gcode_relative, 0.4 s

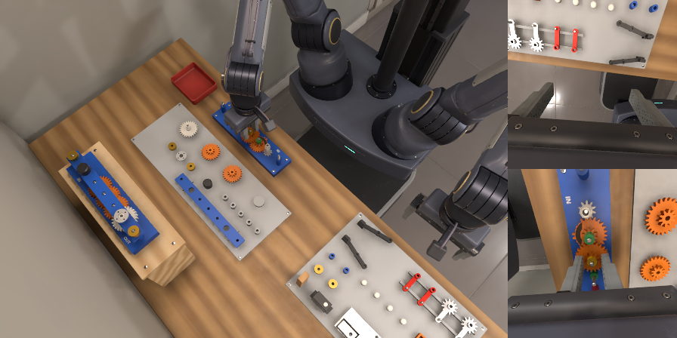R 389 -132 52, 0 0 -100, 100 -5 0, 25. L 342 355 170, 0 0 -100, 0 -100 0, 110. Base. Camera 723 279 990, -26 -32 -91, -71 70 -4

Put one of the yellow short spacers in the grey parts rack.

T1 G91 G1 X-0.3 Y0.6 Z2.0 A0.0 B0.0 C0.0 S10.0
